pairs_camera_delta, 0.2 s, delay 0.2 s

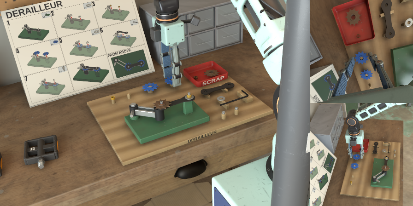R 52 -85 1299, 9 84 54, 40 46 -79, 53. Base. Camera 1555, -9 -84 -53

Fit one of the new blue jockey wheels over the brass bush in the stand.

position x=+0 y=-2 z=-1 grip=-13 | base forward=+0 left=+0 turn_left=+0.0
